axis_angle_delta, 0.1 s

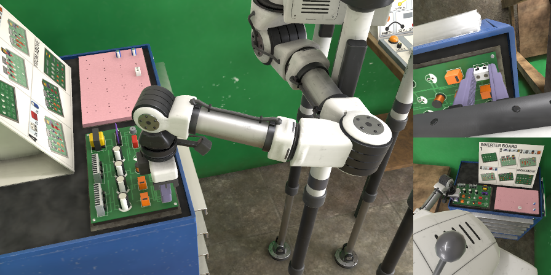R 465 333 1002, 0 0 -100, -32 95 0, 21. Base. Camera 308 914 1732, 8 -71 -70, -100 -10 -2

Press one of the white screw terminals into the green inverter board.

position: 0.1 0.0 -0.1; gripper: 0.0
base: 0.0 0.0 0.0
